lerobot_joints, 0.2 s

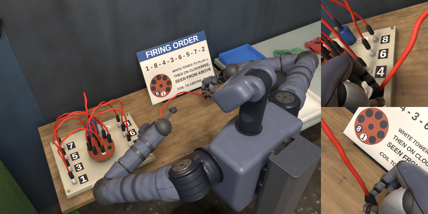R joints 86 74 -104 114 58 -41 55, 516 -302 122, -1 18 -98, 100 4 0, 4, tips 17 32 124, 16 59 126, 7 45 63, -10 43 56, -22 42 51. L joints 54 37 -70 129 27 -98 96, 465 87 139, 7 -20 -98, -96 -29 -1, 5, tips 15 -32 124, 16 -59 125, 7 -45 62, -10 -43 56, -22 -42 51. Torso joints 680. Base. Camera -308 571 1218, 59 -41 -70, -62 -78 -6
{"right_j1.pos": 86.1, "right_j2.pos": 74.3, "right_j3.pos": -104.1, "right_j4.pos": 114.1, "right_j5.pos": 58.3, "right_j6.pos": -41.0, "right_j7.pos": 55.3, "right_grip.pos": 5, "right_thumb_x.pos": 16.9, "right_thumb_y.pos": 32.5, "right_thumb_z.pos": 124.0, "right_index_x.pos": 15.6, "right_index_y.pos": 59.0, "right_index_z.pos": 125.7, "right_middle_x.pos": 6.6, "right_middle_y.pos": 44.8, "right_middle_z.pos": 62.6, "right_ring_x.pos": -10.4, "right_ring_y.pos": 43.1, "right_ring_z.pos": 55.7, "right_little_x.pos": -22.1, "right_little_y.pos": 42.1, "right_little_z.pos": 50.7, "left_j1.pos": 54.4, "left_j2.pos": 36.7, "left_j3.pos": -70.1, "left_j4.pos": 128.8, "left_j5.pos": 26.5, "left_j6.pos": -98.4, "left_j7.pos": 96.4, "left_grip.pos": 5, "left_thumb_x.pos": 14.7, "left_thumb_y.pos": -32.1, "left_thumb_z.pos": 123.8, "left_index_x.pos": 15.6, "left_index_y.pos": -58.7, "left_index_z.pos": 124.9, "left_middle_x.pos": 6.7, "left_middle_y.pos": -45.2, "left_middle_z.pos": 62.5, "left_ring_x.pos": -10.0, "left_ring_y.pos": -42.8, "left_ring_z.pos": 56.0, "left_little_x.pos": -21.7, "left_little_y.pos": -41.5, "left_little_z.pos": 51.1, "t1.pos": 680.2, "forward.pos": 0.0, "left.pos": 0.0, "turn_left.pos": 0.0}

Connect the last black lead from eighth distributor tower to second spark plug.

{"right_j1.pos": 85.2, "right_j2.pos": 69.8, "right_j3.pos": -102.2, "right_j4.pos": 110.9, "right_j5.pos": 66.1, "right_j6.pos": -36.5, "right_j7.pos": 53.1, "right_grip.pos": 0, "right_thumb_x.pos": 19.1, "right_thumb_y.pos": 53.6, "right_thumb_z.pos": 116.0, "right_index_x.pos": 19.3, "right_index_y.pos": 38.4, "right_index_z.pos": 117.1, "right_middle_x.pos": 6.5, "right_middle_y.pos": 44.8, "right_middle_z.pos": 62.5, "right_ring_x.pos": -10.6, "right_ring_y.pos": 42.8, "right_ring_z.pos": 55.5, "right_little_x.pos": -21.5, "right_little_y.pos": 41.5, "right_little_z.pos": 50.5, "left_j1.pos": 50.3, "left_j2.pos": 41.1, "left_j3.pos": -66.7, "left_j4.pos": 129.5, "left_j5.pos": 23.8, "left_j6.pos": -92.7, "left_j7.pos": 102.1, "left_grip.pos": 0, "left_thumb_x.pos": 17.8, "left_thumb_y.pos": -52.7, "left_thumb_z.pos": 116.4, "left_index_x.pos": 19.3, "left_index_y.pos": -38.9, "left_index_z.pos": 116.5, "left_middle_x.pos": 6.6, "left_middle_y.pos": -45.2, "left_middle_z.pos": 62.8, "left_ring_x.pos": -10.3, "left_ring_y.pos": -42.4, "left_ring_z.pos": 56.2, "left_little_x.pos": -21.0, "left_little_y.pos": -40.6, "left_little_z.pos": 51.7, "t1.pos": 680.2, "forward.pos": -0.1, "left.pos": 0.0, "turn_left.pos": 0.0}
